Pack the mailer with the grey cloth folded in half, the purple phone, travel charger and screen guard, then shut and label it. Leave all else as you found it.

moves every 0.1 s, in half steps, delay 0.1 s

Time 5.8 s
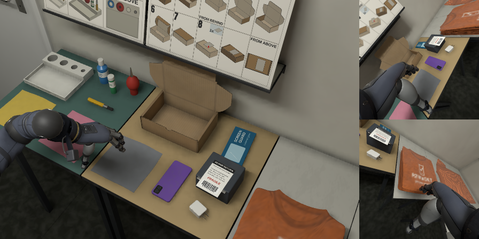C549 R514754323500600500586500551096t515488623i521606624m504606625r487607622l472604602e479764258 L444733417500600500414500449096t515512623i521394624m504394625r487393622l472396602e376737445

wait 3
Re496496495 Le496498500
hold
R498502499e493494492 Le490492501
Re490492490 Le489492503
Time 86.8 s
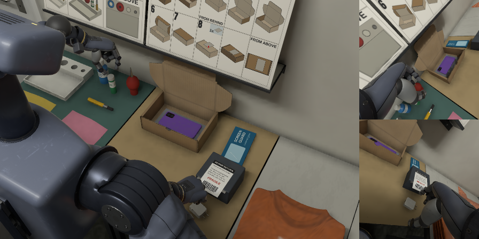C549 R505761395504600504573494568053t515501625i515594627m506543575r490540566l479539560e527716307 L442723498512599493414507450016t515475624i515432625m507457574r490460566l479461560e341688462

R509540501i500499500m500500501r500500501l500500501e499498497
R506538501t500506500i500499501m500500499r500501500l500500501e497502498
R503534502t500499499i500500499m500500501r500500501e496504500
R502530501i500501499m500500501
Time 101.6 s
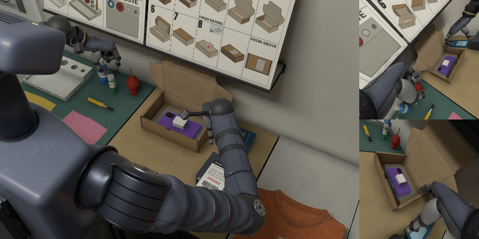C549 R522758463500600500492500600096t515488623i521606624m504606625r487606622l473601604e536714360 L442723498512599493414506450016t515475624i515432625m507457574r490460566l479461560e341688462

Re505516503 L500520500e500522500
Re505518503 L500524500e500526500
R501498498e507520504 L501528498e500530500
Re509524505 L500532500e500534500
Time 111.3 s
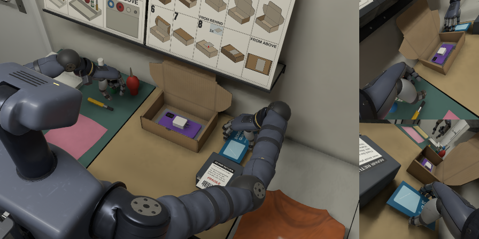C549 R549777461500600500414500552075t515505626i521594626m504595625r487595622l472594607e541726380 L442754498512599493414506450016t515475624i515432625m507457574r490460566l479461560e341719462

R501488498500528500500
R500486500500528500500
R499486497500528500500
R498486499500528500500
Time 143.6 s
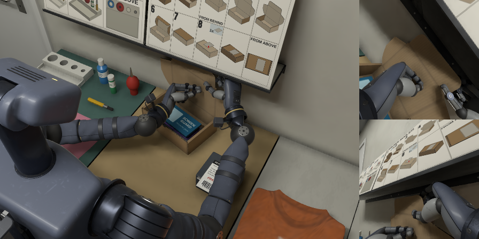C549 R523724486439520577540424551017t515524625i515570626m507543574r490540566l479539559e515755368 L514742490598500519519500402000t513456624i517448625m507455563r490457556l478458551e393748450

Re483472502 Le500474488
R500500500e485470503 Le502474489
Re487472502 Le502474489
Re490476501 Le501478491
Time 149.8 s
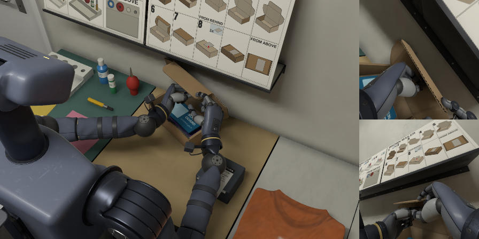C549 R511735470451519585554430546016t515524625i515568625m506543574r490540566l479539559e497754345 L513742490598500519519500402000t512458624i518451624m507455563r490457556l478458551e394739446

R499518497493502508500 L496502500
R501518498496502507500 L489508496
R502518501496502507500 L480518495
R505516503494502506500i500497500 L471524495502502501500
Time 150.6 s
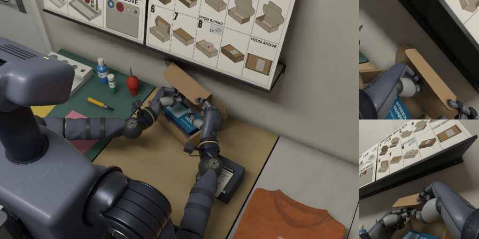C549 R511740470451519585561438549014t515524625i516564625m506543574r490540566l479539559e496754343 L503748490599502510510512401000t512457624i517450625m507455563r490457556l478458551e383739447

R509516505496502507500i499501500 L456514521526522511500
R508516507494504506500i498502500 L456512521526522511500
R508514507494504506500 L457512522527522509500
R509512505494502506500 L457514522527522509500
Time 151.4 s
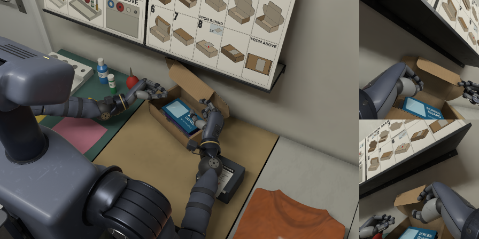C549 R513744472451519585568447550016t515524625i515569625m506543574r490540566l479539559e498754344 L484754498597519482475548416000t512457624i517450625m507455563r490457556l478458551e368723462

hold
L502500501
hold
hold
R500500500i499501500
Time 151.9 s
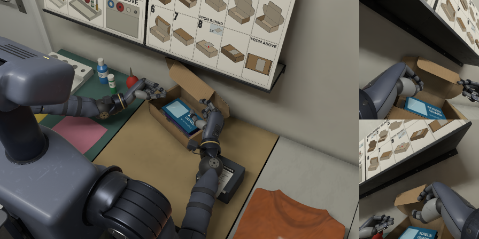C549 R513744472451519585568447551017t515524625i515569625m506543574r490540566l479539559e498754344 L483754498596519482475549417000t512457624i517450625m507455563r490457556l478458551e367722462

R499498497
R496494495
R494488494
R492486493
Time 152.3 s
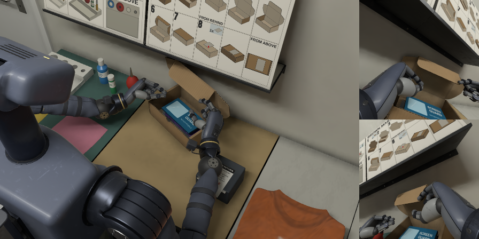C549 R512743471451519585568447551017t515524625i515569625m506543574r490540566l479539559e499754342 L483754498596519482475549417000t512457624i517450625m507455563r490457556l478458551e367722462

R492488493
R494488494
R492488493i500499499
R494490494
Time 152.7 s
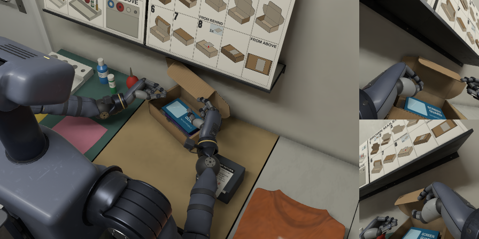C549 R511740470451519585568447551017t515524625i515570626m506543574r490540566l479539559e503753340 L484754498596519482475549417000t512457624i517450625m507455563r490457556l478458551e367722462

R495492497
hold
hold
R500500500
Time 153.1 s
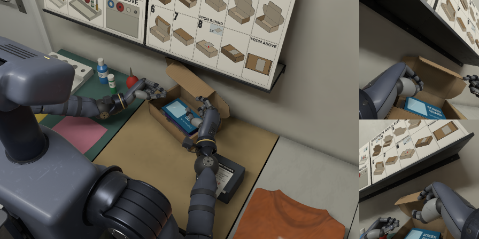C549 R510738469451519585568447551017t515524625i515570625m506543574r490540566l479539559e505752338 L484754498596519482475549417000t512457624i517450625m507455563r490457556l478458551e367722462

hold
R500498500i499498501
R500488507
R502476513
R503472511i500499500
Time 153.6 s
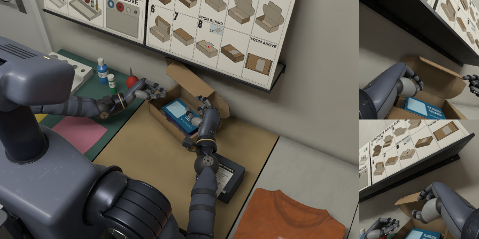C549 R510737470451519585568447551017t515524625i514569626m506543574r490540566l479539559e507751339 L484754498596519482475549417000t512457624i517450625m507455563r490457556l478458551e367722462

R503474506
R504474505
R507474504
R509476508
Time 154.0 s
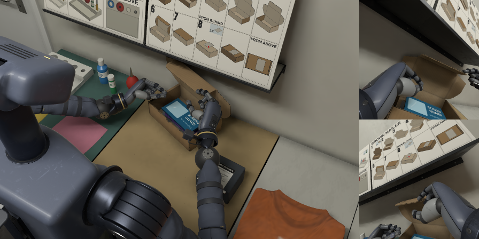C549 R511731472451519585568447551017t515524625i515569626m506543574r490540566l479539559e519746340 L484754498596519482475549417000t512457624i517450625m507455563r490457556l478458551e367722462

R509480508
R507488504i500500499
hold
R500498500
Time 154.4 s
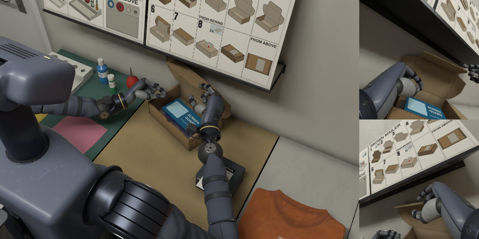C549 R512727473451520585568447551016t515524625i515569626m506543574r490540566l479539559e526742341 L484754498596519482475549417000t512457624i517450625m507455563r490457556l478458551e367722462

hold
Rt500499500i500502501 L500500500502500501500
R500498496 L494500499504502505500t505485494i502513494m500501502r500501502l501501501
R502496489t500497500i500503500 L487498499508504509500t504497498i500502498m500501506r500501504l500501503
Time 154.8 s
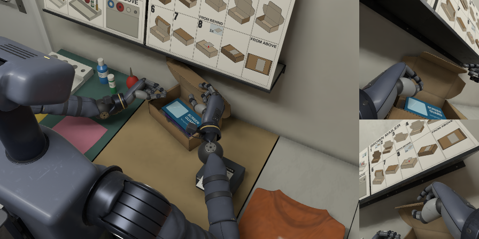C549 R512726473451519585568447551017t515524625i515569625m506543574r490540566l479539559e526742342 L484754498596519482474549417000t512457624i517450625m507455563r490457556l478458551e367722462

R503494483e505496484 L478498499515504518500t503508500i499492500m500502508r500502508l500502504e474472513
R505492480t500497500i500502500e507494481 L474500497519506523500t502506501i498495501m500501508
R505492480i500502500e508494482 L474498497519508523500t501510501i498491501m500500506l500501502
R507494481t501497500i500504500e506496482 L475500495519508523500t500506500i498495500r500500502l500500502
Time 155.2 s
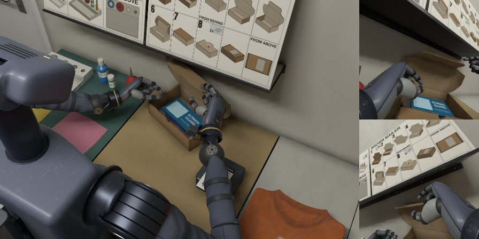C549 R513725470451520585568447551021t515521625i515572625m506543574r490540566l479539559e527741338 L479754498593533481465554423000t515462624i517444625m507457571r490460563l478460555e362716465

R509496484e503496483 L478502499521508524500t500508500i499492500r500500502
R509498484t500497500i500503500e502498485 L480504498521508524500t500503500i499497500l501500502
R509498484t500497500i500502500e500498484 L484504495521508524500t500507500i499493500
R511498485t500496500i500503500e499498486 L487504495521508524500t500503500i500497500l500500502
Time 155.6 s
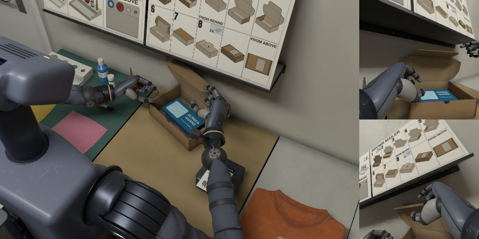C549 R515724466451520585568447551026t515518625i515576625m506543574r490540566l479539559e528740334 L474756498584552483451558434009t515470624i515436626m507457575r490460566l478460557e356710467

R511498488e498500487 L490504497518508524500t500508500i500492500
R511500488499502502500t500497500i500503500e499500490 L494506499518508524500t500503500i500497500
R512502491498506503500t500496500i500504500e502498489 L498506499519506523500t500506500i500494500l501501501
R514504492498510508500e503496490 L501508498519506523500
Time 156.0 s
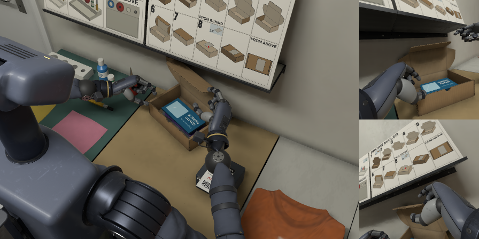C549 R517724463452520585569448551032t515514625i515579625m506543574r490540566l479539559e528739331 L471758497572568487437556447019t515477624i515429625m507457575r490460566l478460559e354705468

R515508490496516514500t500494500i500506500 L502508497519506520500
R515516490496522519500t500497500i500503500 L505510496517506519500
R516522493495524520500t500493500i500507500 L505514496516506521500
R515526495495526520500t500496500i500503500 L505514499518506522500
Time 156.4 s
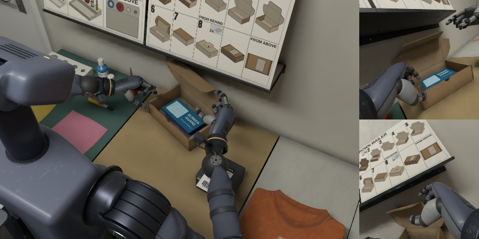C549 R521726461460517590579456543040t515509625i515585625m506543574r490540566l479539559e528739329 L471760497559580495426552457024t514480624i515426626m507457575r490460566l479461560e355703469

R514526496493526519500t500491500i500508500 L505514499519506520500
R509526496493524519500t500495500i500504500 L506516497515506518500
R505522499495524520500t500492500i500508500 L504518498511506513500
R502518501495524520500i500505500 L500518500508504509500
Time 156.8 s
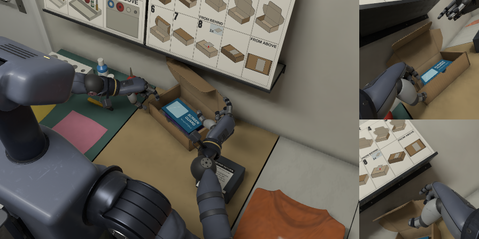C549 R525732460476517596591471528052t515501625i515593626m506543574r490540566l479539559e523742329 L472764496546589503417545467024t514480624i515426626m507457575r490460566l479461560e357703470

R501516503493524519500t500493500i500507500 L500520500
R501518503493524519500t500495499 L500520500
R501516503495524520500t500495499i500505499 L500522500
R499516502495524520500t500497499i500504499 L500520500
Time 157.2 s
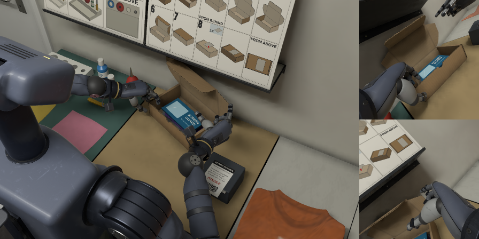C549 R526736461491518598598487511065t515492624i515601625m506543574r490540566l479539559e516747333 L472768497543590506414542470024t514480624i515426626m507457575r490460566l479461560e359704470

R499512502495520516500t500497499i500503499 L500516500
R499508502497514510500 L498514499
R499504502497508505500
R500500500499502502500
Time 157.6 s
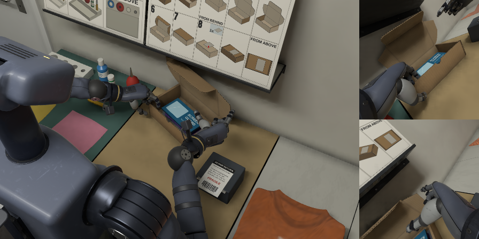C549 R526739461503521598600499497070t515489623i515605624m506543574r490540566l479539559e508751339 L472772497543590506414542470024t514480624i515426626m507457575r490460566l479461560e360707470

hold
hold
R500500500
hold
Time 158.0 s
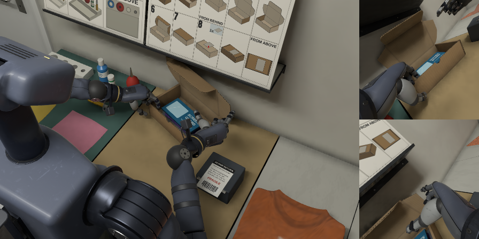C549 R526739461504521598600500496071t515488623i515605624m506543574r490540566l479539559e508751339 L472773496543590506414542470024t514480624i515426626m507457575r490460566l479461560e360707469

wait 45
L500500496
L498500492
L495500488
L495500485
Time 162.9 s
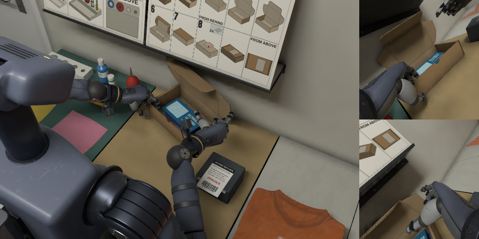C549 R526739461504521598600500496071t515488623i515605624m506543574r490540566l479539559e508751339 L471773495543590506414542470024t514480624i515426626m507457575r490460566l479461560e360708469

L494500483
L494500483
L496500484
L496500484
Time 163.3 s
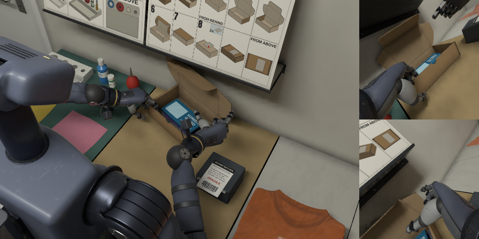C549 R526739461504521598600500496071t515488623i515605624m506543574r490540566l479539559e508751339 L470773492543590506414542470024t514480624i515425626m507457575r490460566l479461560e357710466

L495500481
L494500483
L492500482i500501500
L492500482
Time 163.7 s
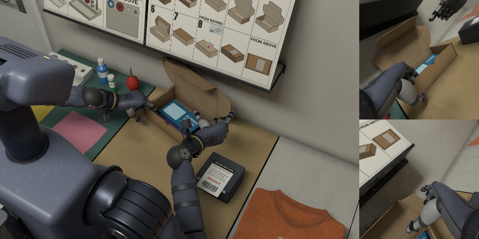C549 R526739461504521598600500496071t515488623i515605624m506543574r490540566l479539559e508751339 L469773488543590506414542470024t514480624i515425626m507457575r490460566l479461560e354713464

L494500483
L496500484
L496500484
L495500485
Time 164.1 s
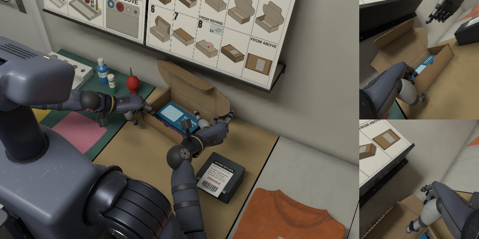C549 R526739461504521598600500496071t515488623i515605624m506543574r490540566l479539559e508751339 L468773484543590506414542470025t514480624i515425626m507457575r490460566l479461560e352716461

L495500488i500501499
L497500489
hold
L499500497i500501500
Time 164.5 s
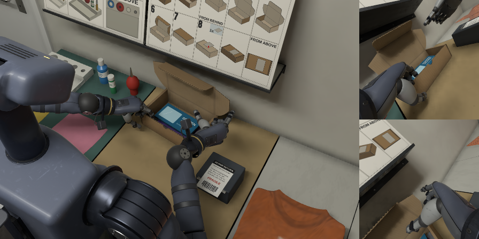C549 R526739461504521598600500496071t515488623i515605624m506543574r490540566l479539559e508751339 L467773482543590506414542470024t514480624i515426625m507457575r490460566l479461560e350717460

hold
hold
Li501501501
hold
hold
hold
hold
hold
Li500502499
hold
hold
hold
hold
hold
Li500501500
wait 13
Li500501501
hold
Li500502500
hold
hold
hold
hold
hold
hold
hold
Li500501499
hold
hold
hold
hold
hold
hold
hold
Li501501500
Li501501501
hold
hold
Li500501500
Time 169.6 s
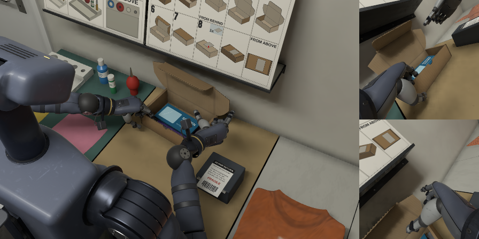C549 R526739461504521598600500496071t515488623i515605624m506543574r490540566l479539559e508751339 L467773482543590506414542470024t514480624i515426625m507457575r490460566l479461560e350717459

hold
hold
Li500501499
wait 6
Li499501500
hold
hold
Li500501500
hold
Li501501500
hold
hold
L499500497
L500500493
L498498487
L498498483
L498500483
